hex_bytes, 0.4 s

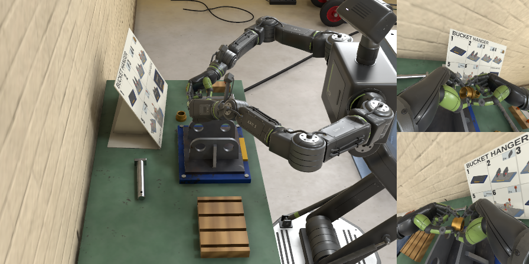R 38 1049 1521, 4 43 -90, -100 1 -4, 21, tips 15 22 124, 14 72 125, 7 44 66, -10 41 59, -21 40 54. L 38 1041 1494, -2 57 82, 100 -2 4, 16, tips 17 -26 124, 15 -68 125, 7 -45 63, -10 -43 56, -22 -41 51. Base. Camera 2072, 2 61 79, 100 -3 0

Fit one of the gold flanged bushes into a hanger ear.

800800800800800800F197FF80D80080B7F280180080E7DB7F480A7EE7FC80D7EF800800800800800800C1F7EE9108357F770F834800800800800800800800800800800800800
